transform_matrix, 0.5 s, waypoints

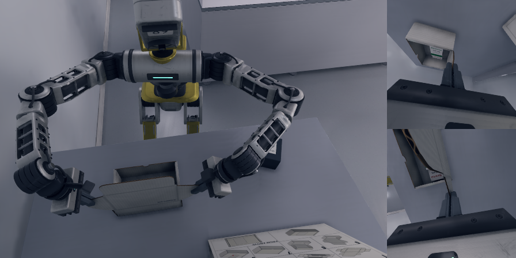R 558 -191 190, -4 24 -97, 99 13 -1, 2. L 512 118 161, 10 -64 -77, 99 17 -1, 2. Base. Camera 787 101 887, -57 2 -82, 1 100 1
right matrix: -0.120 0.992 -0.045 0.558 0.963 0.127 0.237 -0.191 0.240 -0.015 -0.971 0.190; gripper: 0.002
left matrix: -0.136 0.986 0.096 0.512 0.753 0.166 -0.637 0.118 -0.644 -0.015 -0.765 0.161; gripper: 0.002
base: 0.000 0.000 0.000

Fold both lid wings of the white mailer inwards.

right matrix: 0.222 0.974 0.042 0.544 0.945 -0.226 0.235 -0.191 0.238 -0.012 -0.971 0.190; gripper: 0.000
left matrix: -0.381 0.870 0.313 0.497 0.665 0.493 -0.561 0.110 -0.642 -0.006 -0.767 0.160; gripper: 0.000
